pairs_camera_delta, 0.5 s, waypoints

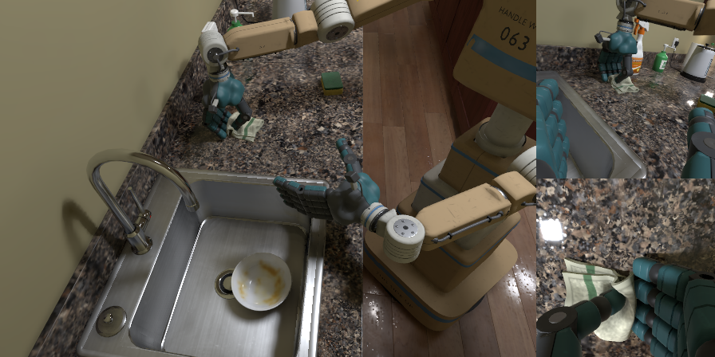R -118 -174 1134, 10 64 76, -98 -8 20, 7, tips 0 -14 175, 43 19 181, 14 19 181, -14 19 181, -43 19 181. L 116 -20 864, -56 -53 64, 76 -63 15, 156, tips 0 97 180, 43 -93 183, 14 -93 183, -14 -93 183, -43 -93 183. Camera 1650, -8 -64 -77

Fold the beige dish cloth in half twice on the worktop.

R: position x=-4 y=+1 z=+2 rotation rx=-0.5 ry=+1.1 rz=-0.8 grip=-7 thumb thumb_x=+0 thumb_y=+8 thumb_z=-2 index index_x=+0 index_y=-6 index_z=-1 middle middle_x=+0 middle_y=-6 middle_z=-1 ring ring_x=+0 ring_y=-6 ring_z=-1 little little_x=+0 little_y=-6 little_z=-1 | L: position x=+0 y=+1 z=+0 rotation rx=+0.0 ry=+0.0 rz=+0.0
